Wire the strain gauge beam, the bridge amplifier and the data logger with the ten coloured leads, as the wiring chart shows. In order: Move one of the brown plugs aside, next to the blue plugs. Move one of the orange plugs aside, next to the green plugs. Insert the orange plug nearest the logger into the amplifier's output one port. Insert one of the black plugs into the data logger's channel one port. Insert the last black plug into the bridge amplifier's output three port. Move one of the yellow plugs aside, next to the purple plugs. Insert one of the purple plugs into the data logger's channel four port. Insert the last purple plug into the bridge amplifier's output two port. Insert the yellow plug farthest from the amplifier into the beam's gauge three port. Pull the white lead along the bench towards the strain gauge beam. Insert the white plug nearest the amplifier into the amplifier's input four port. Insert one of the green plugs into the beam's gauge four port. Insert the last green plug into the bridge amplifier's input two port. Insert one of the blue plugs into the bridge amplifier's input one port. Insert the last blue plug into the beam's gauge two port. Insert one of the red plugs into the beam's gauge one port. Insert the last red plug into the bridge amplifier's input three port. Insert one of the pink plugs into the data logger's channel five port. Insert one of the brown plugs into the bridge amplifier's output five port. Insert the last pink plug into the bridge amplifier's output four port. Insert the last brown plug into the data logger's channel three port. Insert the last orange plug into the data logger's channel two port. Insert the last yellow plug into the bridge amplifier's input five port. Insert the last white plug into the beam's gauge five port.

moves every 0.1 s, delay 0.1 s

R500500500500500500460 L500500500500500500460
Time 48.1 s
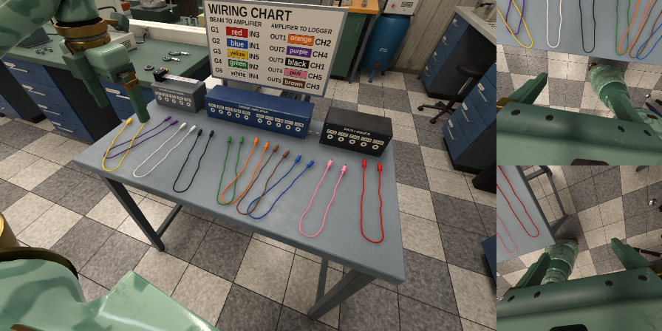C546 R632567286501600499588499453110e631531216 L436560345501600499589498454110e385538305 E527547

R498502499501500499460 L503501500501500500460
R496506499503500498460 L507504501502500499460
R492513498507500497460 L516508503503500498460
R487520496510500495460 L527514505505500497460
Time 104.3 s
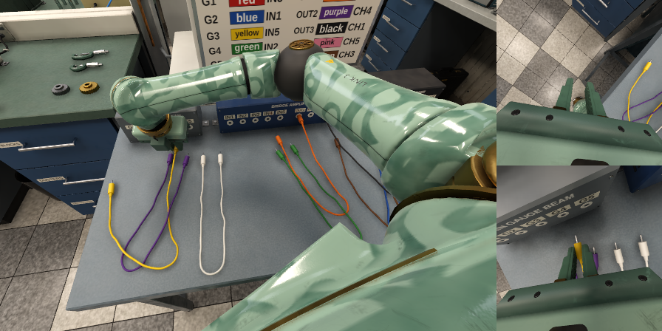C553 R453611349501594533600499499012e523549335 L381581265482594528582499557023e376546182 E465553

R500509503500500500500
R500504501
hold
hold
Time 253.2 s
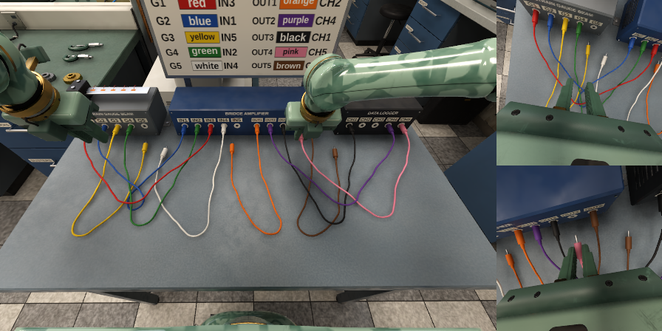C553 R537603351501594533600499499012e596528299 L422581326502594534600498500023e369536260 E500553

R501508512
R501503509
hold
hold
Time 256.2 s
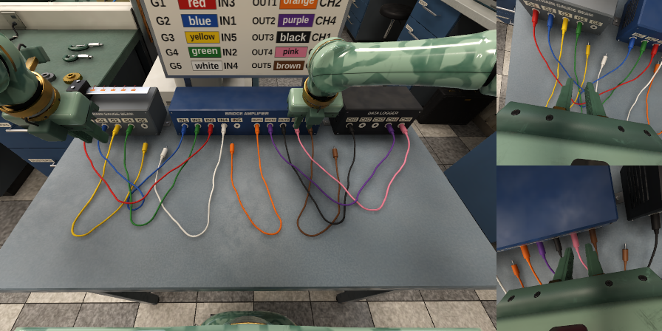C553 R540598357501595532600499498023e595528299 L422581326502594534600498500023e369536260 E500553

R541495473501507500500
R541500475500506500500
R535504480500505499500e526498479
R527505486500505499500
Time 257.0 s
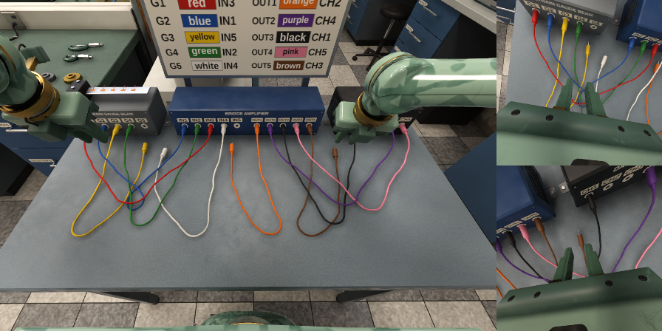C553 R563598344506594533599499484023e616526284 L422581326502594534600498500023e369536260 E500553

hold
R500500499
R500501499
R500505500
R500512502
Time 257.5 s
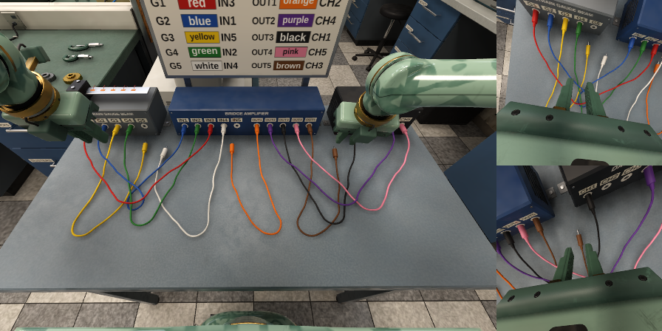C553 R563598343506594533599499484023e616526284 L422581326502594534600498500023e369536260 E500553

R501522505500499500500
R501529506
R501529506501499500500
R501526504
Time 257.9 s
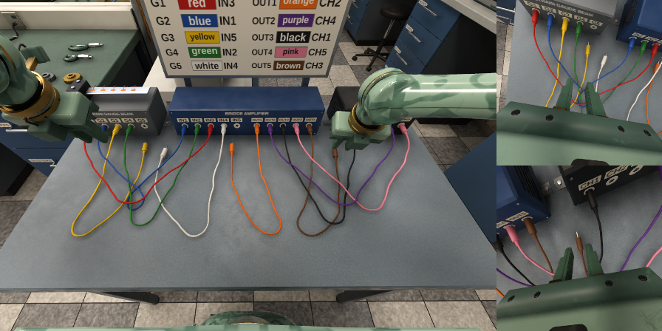C553 R564607345506594533599499485023e615530286 L422581326502594534600498500023e369536260 E500553

R500518503
R500510502
R500504501
hold
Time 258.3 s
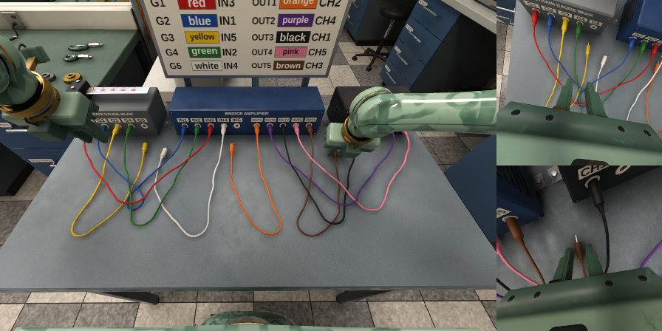C553 R564615347506594533599499486023e613535287 L422581326502594534600498500023e369536260 E500553

hold
R500499499500500500477
hold
hold
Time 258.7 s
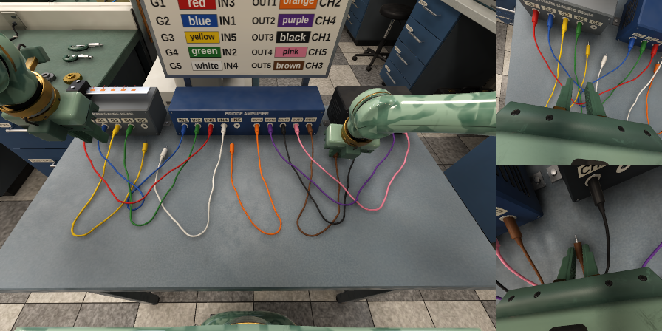C553 R564615347506594533599499486012e613535287 L422581326502594534600498500023e369536260 E500553

hold
hold
R500494499
R500486497
R499475494
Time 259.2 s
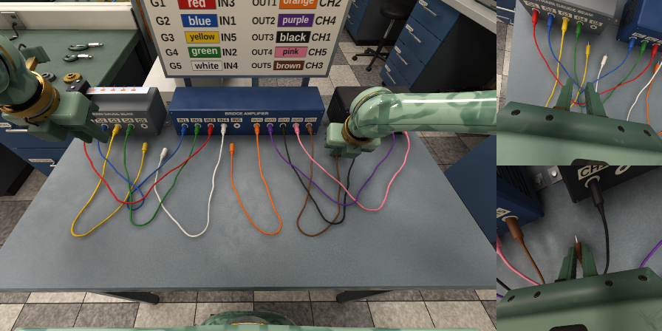C553 R564614347506594534599499485011e613535287 L422581326502594534600498500023e369536260 E500553

R499466492500499500500
R505464492499498500500
R512469495499497500500e513483485
R526478500500496500500
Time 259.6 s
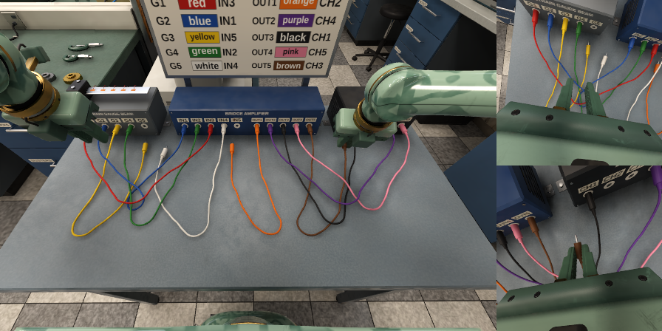C553 R565600344505594534599499487011e617529284 L422581326502594534600498500023e369536260 E500553

R537488504500496500500
R547494507500496500500
R549497509500496499500
R544502509500496499500
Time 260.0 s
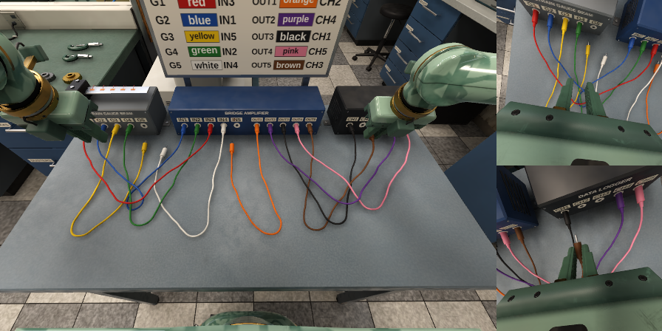C553 R582595346503594534600500494011e625527274 L422580326502594534600498500023e368536260 E500553

R535508508500497500500
R523516509500497500500
R511522510501497500500
R504521513e493503511
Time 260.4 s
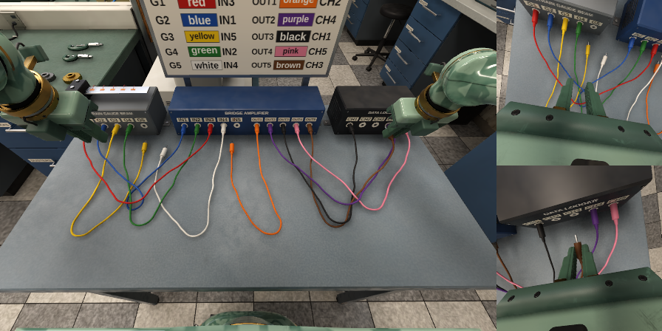C553 R594599350501594533600500498011e628531269 L422580326502594534600498500023e368536260 E500553

R501515515e491502514
R499507513
R499503509
hold
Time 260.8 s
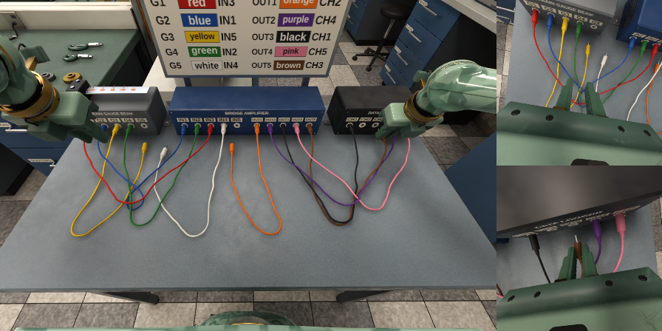C553 R595606356501594534600499500011e626533274 L422580326502594534600498500023e369536260 E500553

R500499501
hold
hold
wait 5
R500500503
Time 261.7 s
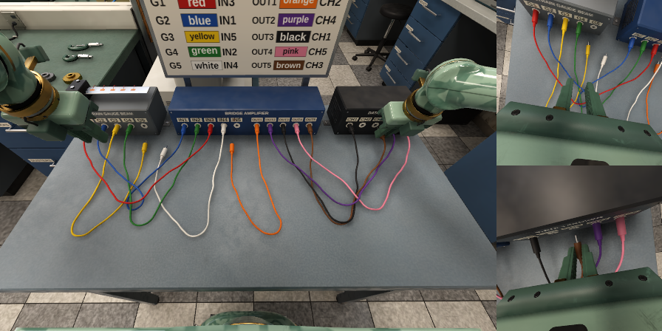C553 R595606357501594534600499500011e625533274 L422580326502594534600498500023e369536260 E500553

R500501507499500500500
R500501510
R500500512
R500499514
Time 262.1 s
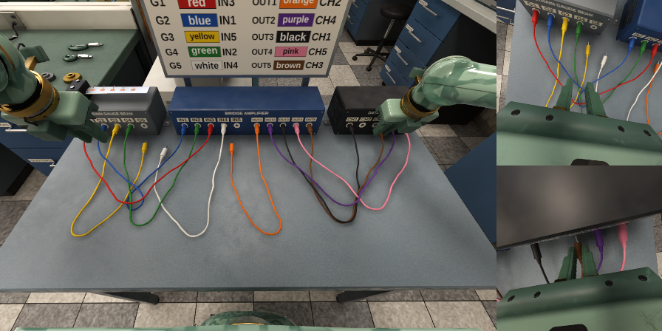C553 R595606360500594533600500500011e623533277 L422580326502594534600498500023e369536260 E500553

R500499514
R500499510
hold
R500499501
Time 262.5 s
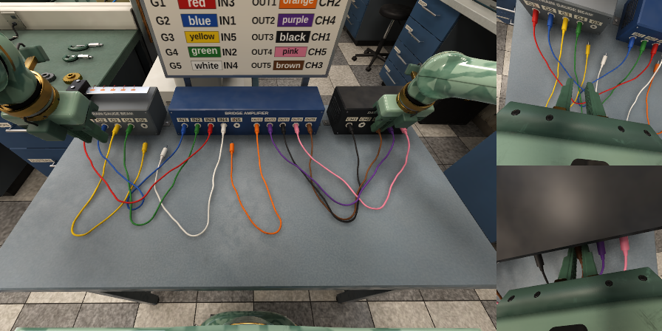C553 R595606364500595532600500500011e620534281 L422580326502594534600498500023e369536260 E500553

R500499498
R500499497
hold
R499499498
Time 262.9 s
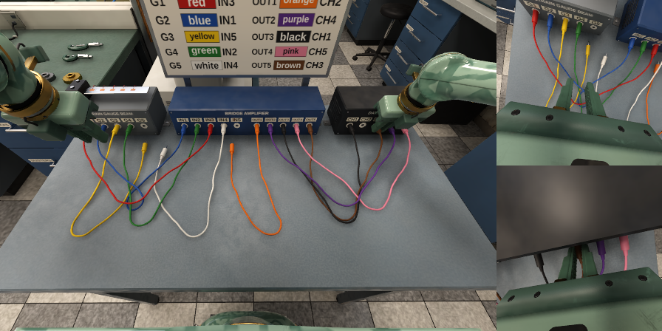C553 R595606363501594533600499500011e621534279 L422580326502594534600498500023e369536260 E500553

hold
R499499498500500500514
R499499498500500500512
hold
hold
